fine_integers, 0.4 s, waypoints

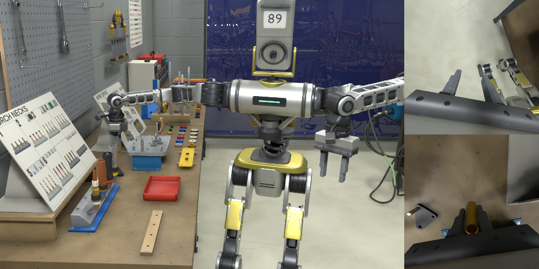R 17 -658 59, 0 0 -100, -95 -30 0, 26. L 375 223 183, 0 0 -100, -46 -89 0, 47. Base. Camera 1493 156 618, -92 -27 -29, -28 96 1
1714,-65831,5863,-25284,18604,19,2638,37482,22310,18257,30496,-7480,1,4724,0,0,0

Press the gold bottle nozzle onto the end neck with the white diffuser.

2980,-65579,10241,-25290,18593,32,0,37477,22344,18253,30499,-7483,3,4724,-2,-1,2
